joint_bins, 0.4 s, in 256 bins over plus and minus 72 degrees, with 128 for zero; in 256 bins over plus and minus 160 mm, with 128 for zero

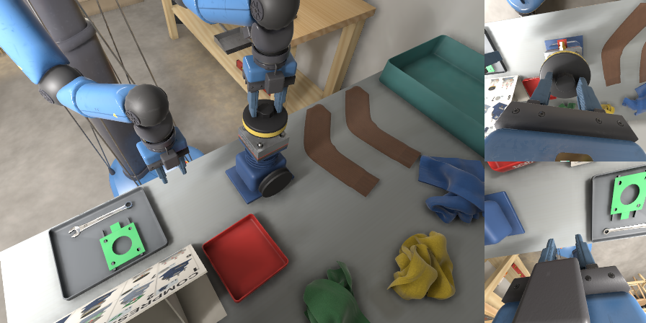R joints 1 11 102 0 -113 25, 491 -224 1011, 0 0 -100, -45 -89 0, 40. L joints -24 50 61 0 -111 -21, 638 -36 1147, 0 0 -100, 71 70 0, 48. Torso joints 829. Base. Camera 827 -452 1589, -29 49 -82, 86 51 0

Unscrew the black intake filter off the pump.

128 128 128 128 128 128 108 128 128 129 128 128 37 130 128 128 128 128
